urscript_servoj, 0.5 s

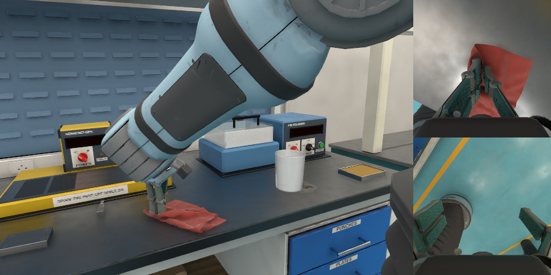R joints 68 21 46 9 -115 -16, 521 -387 180, 0 0 -100, 0 -100 0, 120. L joints 20 54 63 45 -85 64, 360 588 23, 9 13 -99, 99 -7 8, 5. Torso joints 343. Camera -171 233 339, 90 37 -21, 37 -93 -4
servoj([1.1867, 0.3748, 0.8027, 0.1520, -2.0097, -0.2849]) # right
rq_move(0) # right
servoj([0.3435, 0.9446, 1.0930, 0.7856, -1.4831, 1.1246]) # left
rq_move(245) # left
set_torso([0.343])

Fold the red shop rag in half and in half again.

servoj([1.1864, 0.3749, 0.8038, 0.1522, -2.0103, -0.2846]) # right
servoj([0.3588, 0.9397, 1.0839, 0.7720, -1.5040, 1.1169]) # left
rq_move(250) # left
